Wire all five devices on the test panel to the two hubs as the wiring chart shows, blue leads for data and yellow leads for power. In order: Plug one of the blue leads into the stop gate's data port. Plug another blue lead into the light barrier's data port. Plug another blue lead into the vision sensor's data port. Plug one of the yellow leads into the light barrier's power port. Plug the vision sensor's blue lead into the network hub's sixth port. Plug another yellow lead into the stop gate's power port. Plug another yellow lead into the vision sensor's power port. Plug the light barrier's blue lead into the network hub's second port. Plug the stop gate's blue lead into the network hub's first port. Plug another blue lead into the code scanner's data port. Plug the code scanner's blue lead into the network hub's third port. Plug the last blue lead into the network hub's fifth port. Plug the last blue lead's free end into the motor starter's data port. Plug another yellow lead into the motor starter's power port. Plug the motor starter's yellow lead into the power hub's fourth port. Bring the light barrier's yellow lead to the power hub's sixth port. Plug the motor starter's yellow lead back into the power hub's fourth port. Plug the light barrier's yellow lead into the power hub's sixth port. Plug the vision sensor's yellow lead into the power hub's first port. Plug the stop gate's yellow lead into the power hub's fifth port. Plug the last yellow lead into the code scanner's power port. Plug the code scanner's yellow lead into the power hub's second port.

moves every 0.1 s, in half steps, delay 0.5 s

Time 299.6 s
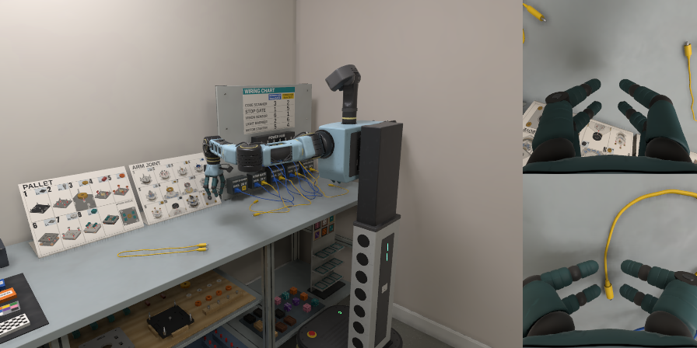C515 R616647756503600498434500425024t519480609i519520609m481520610r481480609e674562724 L444613622501600500462500408024t518520631i519480631m481480631r481520631e486561556

hold
hold
hold
Rt500505500i500495500m500494500r500505500
hold
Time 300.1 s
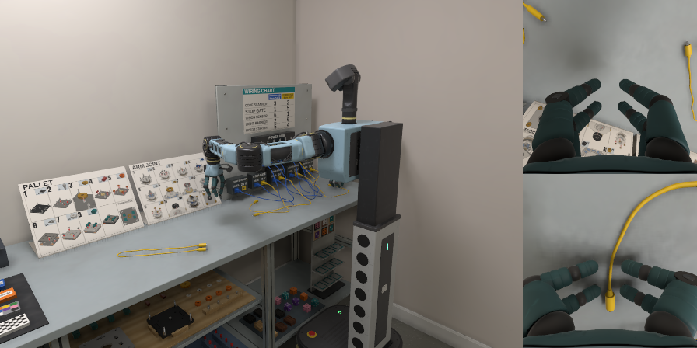C515 R616653758502600498440500420024t519480609i519520609m481521610r481480609e672563726 L444613622501600500462500408024t518520631i519480631m481480631r481520631e486561556

Rt500505500i500495500r500505500
Rt500505500i500495500m500494500r500505500
Rt500505500i500495500m500495500r500505500
Rt500505500i500495500m500495500r500505500
Rt500505500i500495500m500494500r500505500
Rt500505500i500495500m500495500r500505500
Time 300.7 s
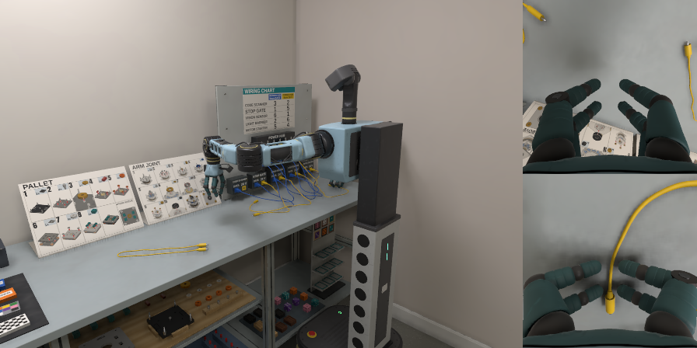C515 R616654758502600499440500420016t519484609i519517609m481516610r481484609e672563726 L444613622501600500462500408024t518520631i519480631m481480631r481520631e486561556

Rt500505500i500495500m500499500r500501500
R500502500t500505500i500495500m500500499r500500499
Rt500505500i500495500
Rt500506499i500494499
R502502500i500494499
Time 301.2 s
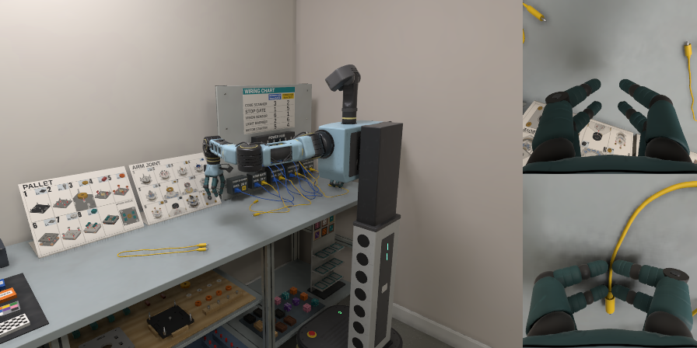C515 R616654758502600499440500420002t519491609i519510609m481509610r481490610e672563726 L444613622501600500462500408024t518520631i519480631m481480631r481520631e486561556

hold
Rt500504496i500495496m500496498r500504498
Rt500507494i500491493m500492495r500508495
R502504500500500500500t500509492i500487490m500489492r500511492
Rt500509492i500487489m500489491
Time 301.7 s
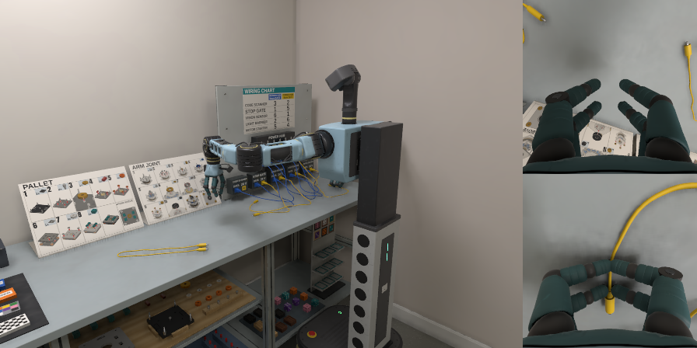C515 R616654758502600499440500420000t519496611i519507611m481509610r481490610e672563726 L444613622501600500462500408024t518520631i519480631m481480631r481520631e486561556

Ri500487490r500510492
Rm500490492
hold
R502490500
R500470500
R498446498t500508494i500489492m500492494r500508494
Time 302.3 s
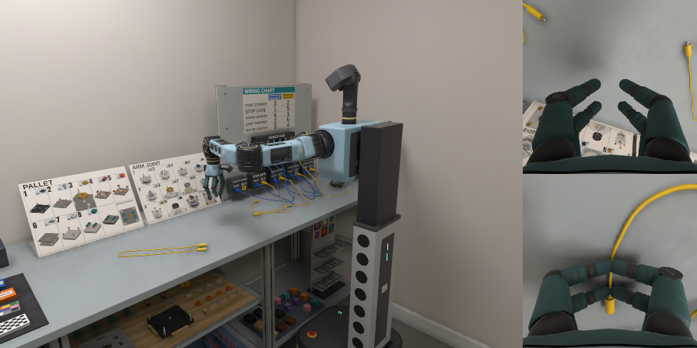C515 R616654758502600499440500420000t519496610i519507610m481507609r481492608e672563726 L444613622501600500462500408024t518520631i519480631m481480631r481520631e486561556

R493422497500502500500t500506496i500492495m500496497r500504497
R485400494500504500500t500504497i500494496m500498498r500502498
R477380494500506502500
R464368490500508502500m500497498
R449360486500510502500
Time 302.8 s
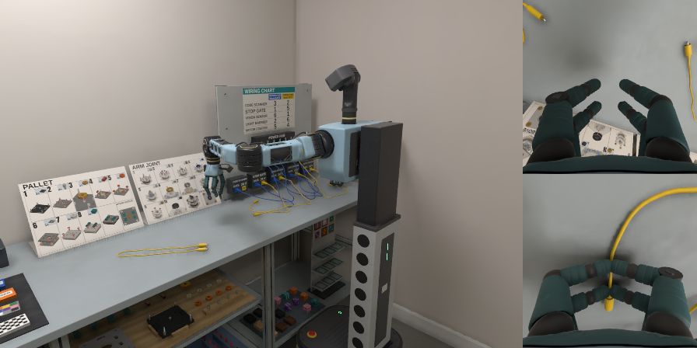C515 R615651758502600499440500420000t519496610i519507610m481507608r481493608e672563726 L444613622501600500462500408024t518520631i519480631m481480631r481520631e486561556

R437358484500510500500
R428356481500510500500
R420360478500508500500e441470536
R413364477500508502500e427466540
R407372476500508502500e417458539
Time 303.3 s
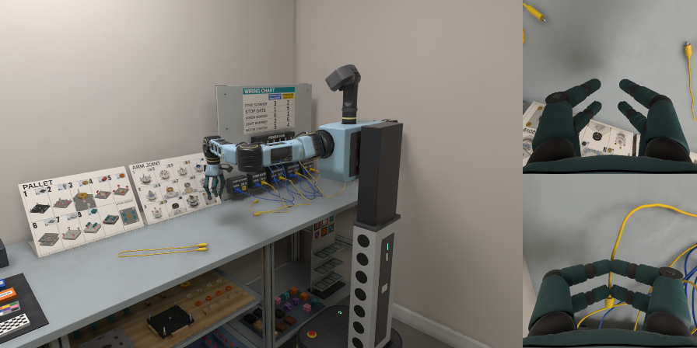C515 R611629757501600500437500422000t519496610i519507610m481507609r481492608e676560723 L444613622501600500462500408024t518520631i519480631m481480631r481520631e486561556

R402384479502510502500
R398406484502510502500
R396432496502512502500
R402464507501510504500
R414490518500508502500
